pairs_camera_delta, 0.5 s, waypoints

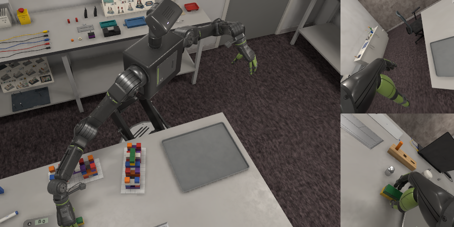R -457 515 1355, -5 59 81, 34 77 -54, 37, tips 15 21 125, 24 73 125, 6 73 125, -10 40 66, -21 39 59. L 400 -255 1580, -6 59 81, -79 -52 32, 96, tips 15 12 123, 21 -106 124, 4 -106 125, -13 -107 122, -28 -104 102. Base. Camera 1469, 6 -59 -81

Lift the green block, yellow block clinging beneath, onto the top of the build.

R: position x=+0 y=+2 z=+2 rotation rx=-0.2 ry=-0.1 rz=+0.0 grip=-10 thumb thumb_x=+0 thumb_y=+5 thumb_z=+0 index index_x=+0 index_y=-5 index_z=+0 middle middle_x=+0 middle_y=-5 middle_z=+0 ring ring_x=+0 ring_y=+0 ring_z=+0 little little_x=-1 little_y=+0 little_z=+0 | L: position x=+0 y=+0 z=+0 | base forward=+0 left=+0 turn_left=+0.0
